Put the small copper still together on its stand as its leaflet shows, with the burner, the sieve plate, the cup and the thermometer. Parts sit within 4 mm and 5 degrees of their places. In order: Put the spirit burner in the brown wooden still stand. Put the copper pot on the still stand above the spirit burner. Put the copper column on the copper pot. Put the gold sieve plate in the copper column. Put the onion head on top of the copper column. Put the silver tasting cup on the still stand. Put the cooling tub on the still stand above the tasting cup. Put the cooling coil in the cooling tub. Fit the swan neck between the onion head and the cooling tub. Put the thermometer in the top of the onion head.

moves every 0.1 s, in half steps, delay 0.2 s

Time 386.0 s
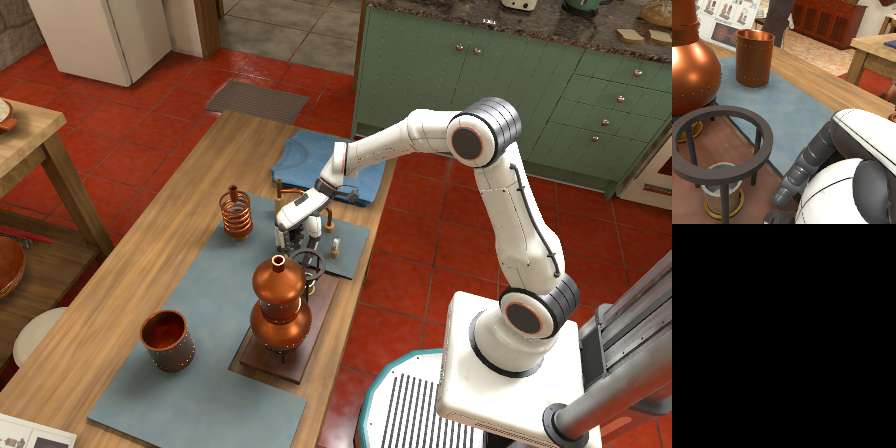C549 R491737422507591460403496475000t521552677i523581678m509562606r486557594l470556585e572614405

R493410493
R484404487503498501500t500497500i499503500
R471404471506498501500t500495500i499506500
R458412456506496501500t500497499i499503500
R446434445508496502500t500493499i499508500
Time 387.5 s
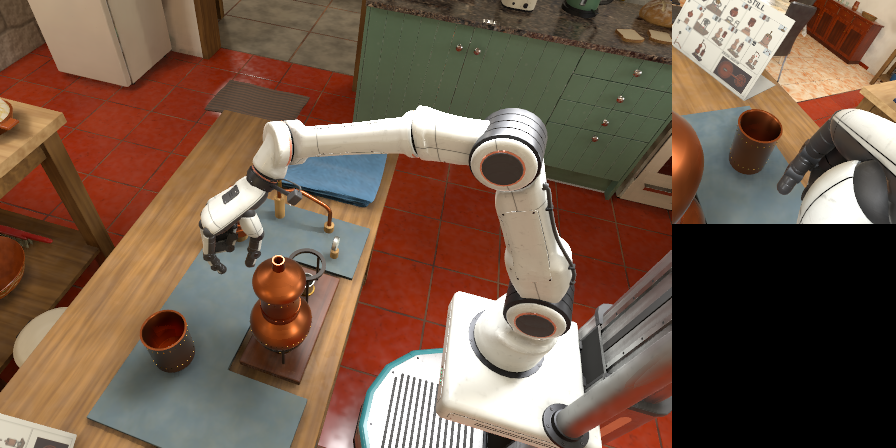C549 R456700389505598481406498466024t521535676i522598678m509562606r486557594l470556585e572604381

R438498436511496505500t501497500i500503500
R439498435512496507500t500492500i500508500
R439500435512496507500t500497500i500502500
R436500434512496507500t500492500i500507500
R439504442512496507500t500497500i500502500
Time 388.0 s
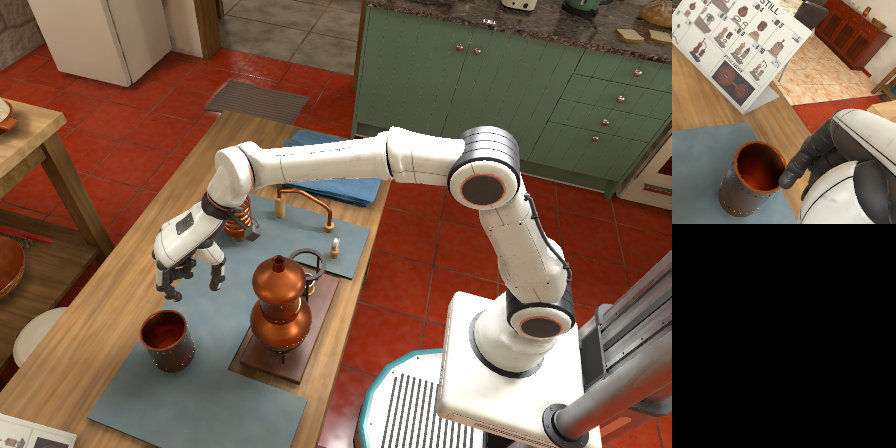C549 R438700372503600492408500462035t521528676i522606678m509562606r486557594l470556585e562608374

R455516455509498506500t500492500i500507500
R473526470505498504500t500489500i500511500
R488528489t500485500i500516500
R498522501t500483500i500517500
Rt500482500i500517500
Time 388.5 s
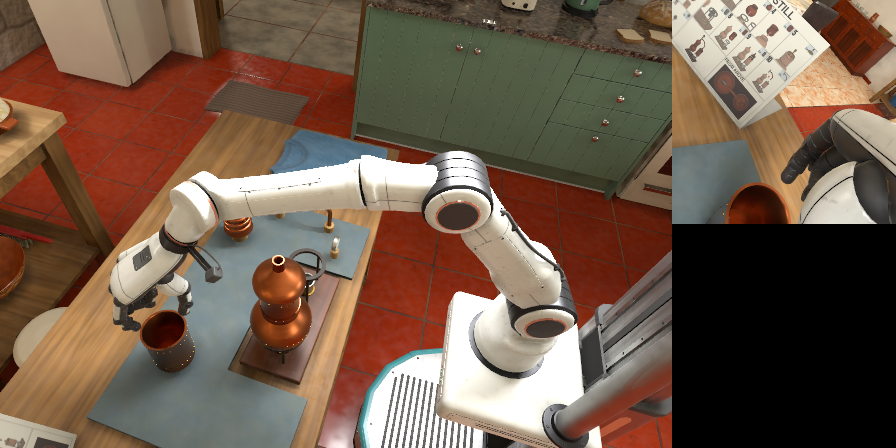C549 R424703358500600502409501459050t521518676i522615678m508562606r486557594l470556585e552615368

Rt500482500i500513501
Rt501487500i500512500
Rt500489499i500510498
Ri500507498
hold
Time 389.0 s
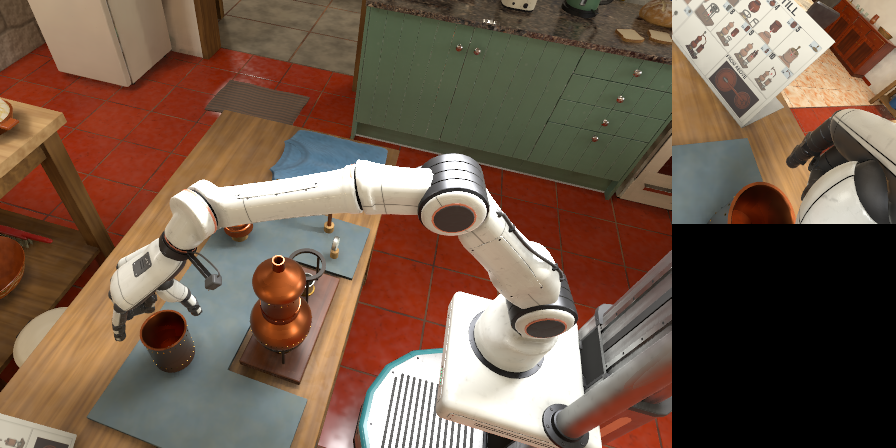C549 R423706358499600502409500459091t521490677i521641678m508562606r486557594l470556585e552616368

hold
R502498503
hold
hold
hold
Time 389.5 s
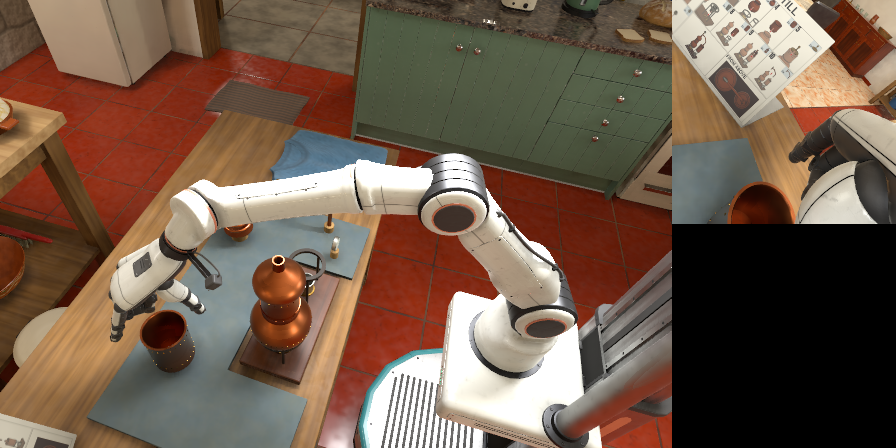C549 R423706358499600502409500459099t521484675i521648676m508562606r486557594l470556585e552616368

R503498501
Ri501500500
Ri503500500m500500513
Ri508501500m498516545
Ri509501500m499546565
Ri509501500m500575555
Rm502565527
Rm502542506
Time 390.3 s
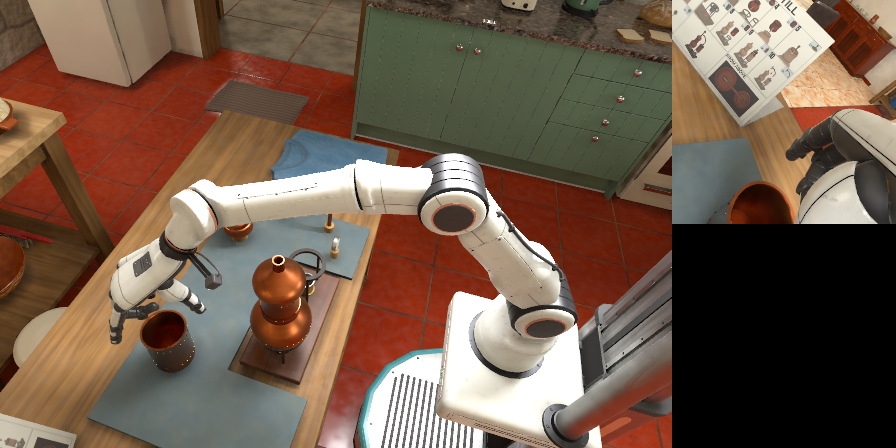C549 R423707358499600501409500459107t521484675i529648676m507576651r486557594l470556585e552616368

Rm501519500
hold
hold
hold
hold
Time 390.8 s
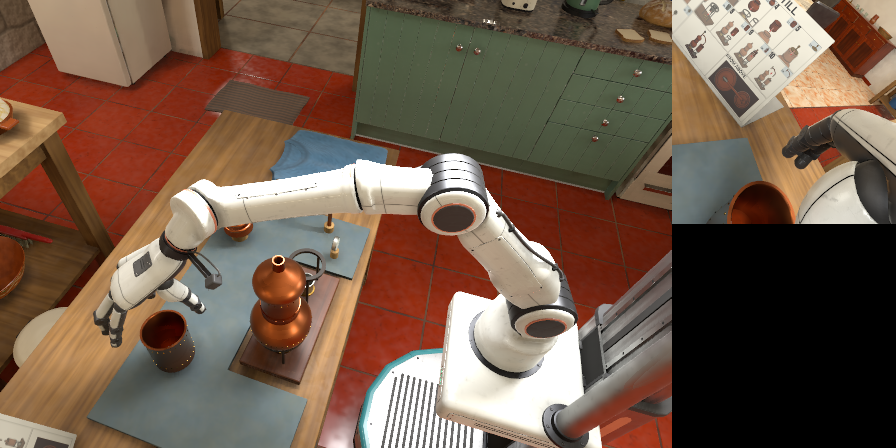C549 R423707358499600501409500459136t521484675i534649677m509648678r486557594l470556585e552616368

R502500503t500504501i500496501m500496500
R502504503t500509502i500492502m500497500
R501508502t500510501i500491501m500495500
R501512502t500508501i500493501m500493500
R499518503501500502500t500505500i500495500m500489500
R499524506t500504500i500495500m500495500
R501530502m500495500
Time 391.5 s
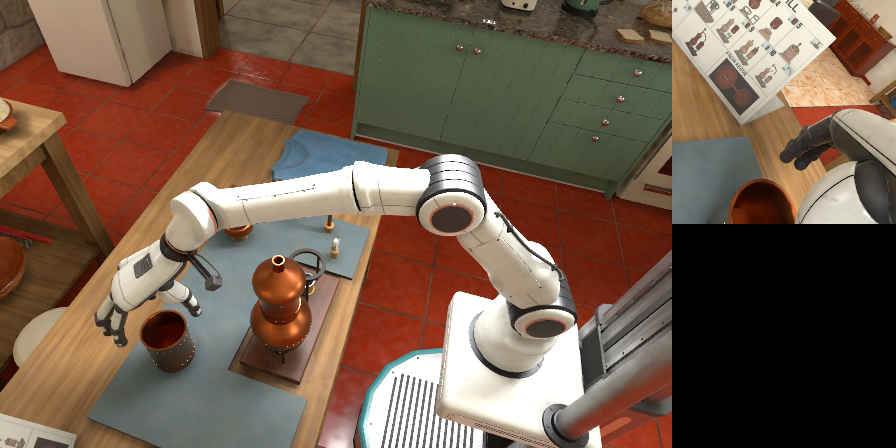C549 R423709358499600502409500459125t522494676i534639678m509643678r486557594l470556585e551617369

R503534501t500507501i500498500m500497500r500500499l500500499
R504528499t500501500m500498500r499500500l501500500
R504518499l501500500
R503506501l500500501
R503500501
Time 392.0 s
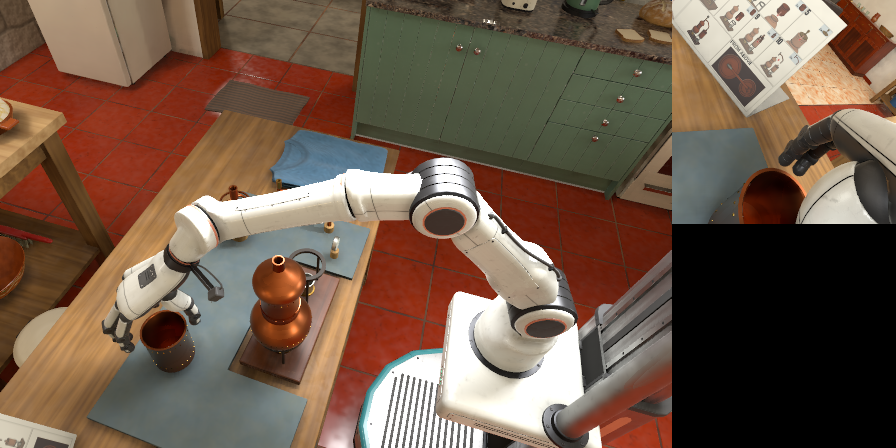C549 R422717359499600502409500459112t522501677i534634678m509634678r486557593l470556584e549619369

hold
Rt500503500i500498500m500497500l501500500
Rt500505500i500496500m500495500
Rt500505500i500496500m500495500
Rt500505500i500496500m500495500
Rt500505500i500496500m500495500
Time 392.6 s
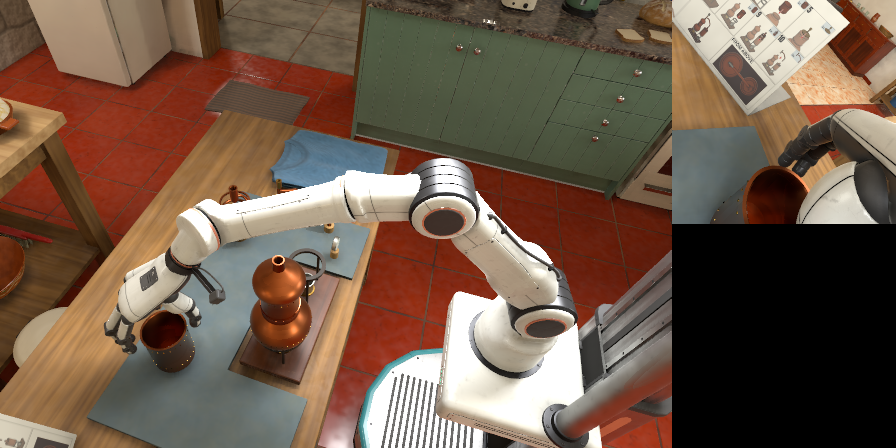C549 R423718359499600502409500459107t522503677i534631678m509631678r485557594l470556585e549619369

Rt500505500i500496500m500495500
Rt500505500i500496500m500495500
Rt500505500i500496500m500495500
Rt500505500i500496500m500495500
Rt500499500i500496500m500495500
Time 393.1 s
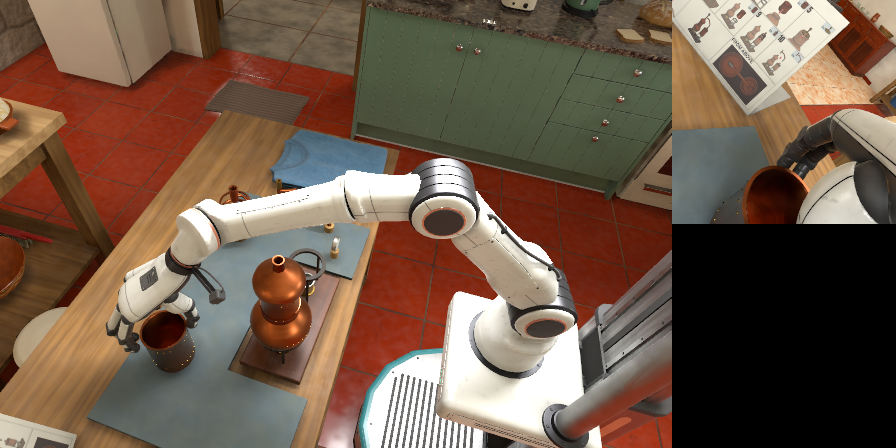C549 R423718359499600502409500459094t522509677i533625678m509624678r485557594l470556585e549619369

Ri500495500m500495500
Ri500495500m500495500
Ri500495500m500495500
Ri500495500m501500500
Ri500495500
Ri500495500
Rt500512500m500494499r500500498l500500498
